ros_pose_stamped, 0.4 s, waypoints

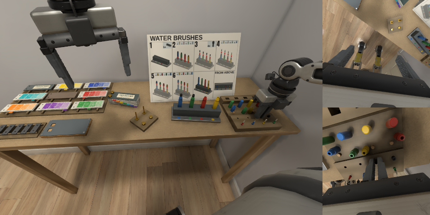R 282 -555 37, 0 0 -100, -35 -94 0, 9. L 403 -15 292, 0 0 -100, 0 -100 0, 110. Camera 114 -33 448, 65 -29 -71, -41 -91 0
right_pose: {position: {x: 0.2821, y: -0.5553, z: 0.0374}, orientation: {x: -0.984, y: 0.178, z: 0.001, w: 0.000}}
right_gripper: {position: 0.0086}
left_pose: {position: {x: 0.4030, y: -0.0154, z: 0.2922}, orientation: {x: 1.000, y: 0.000, z: 0.000, w: 0.000}}
left_gripper: {position: 0.1100}

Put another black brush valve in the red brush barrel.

right_pose: {position: {x: 0.2818, y: -0.5555, z: 0.0449}, orientation: {x: -0.983, y: 0.184, z: 0.001, w: -0.002}}
right_gripper: {position: 0.0005}
left_pose: {position: {x: 0.4030, y: -0.0161, z: 0.2922}, orientation: {x: 1.000, y: 0.000, z: 0.000, w: 0.000}}
